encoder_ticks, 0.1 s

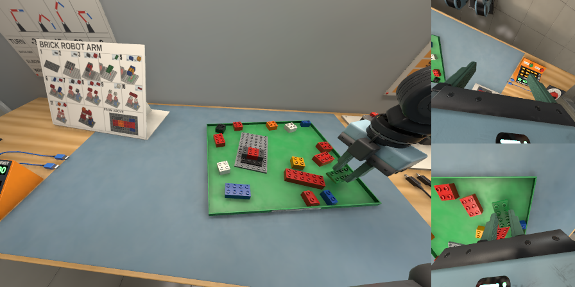R joints 130 76 -82 126 98 -99 -51, 417 -352 55, 1 1 -100, -98 -19 -1, 25. L joints 50 136 21 109 -35 101 -151, 333 349 319, 0 0 -100, 0 100 0, 110. Torso joints 244. Base. Head -5 45. Camera 243 -8 363, 70 -6 -71, -9 -100 0
3533,2912,1120,3478,3160,926,1473,25,2613,3593,2282,3292,1654,3197,325,110,244,0,0,2048,1989,2563

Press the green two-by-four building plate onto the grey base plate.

3538,2783,1107,3400,3146,926,1607,0,2614,3593,2283,3291,1654,3198,325,110,243,0,0,2048,1989,2563
